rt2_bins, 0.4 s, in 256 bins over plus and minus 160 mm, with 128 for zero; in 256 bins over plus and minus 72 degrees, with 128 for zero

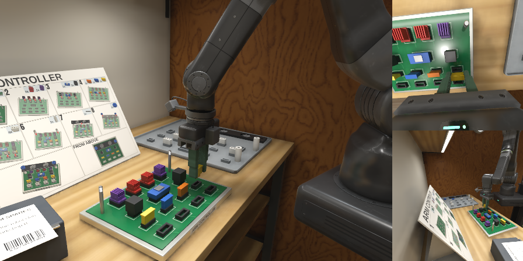R 369 232 66, 0 0 -100, 33 -94 0, 30. Base. Camera -105 638 375, 73 -61 -32, -63 -78 4

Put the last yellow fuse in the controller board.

0 127 130 112 128 128 128 255 128 128 128
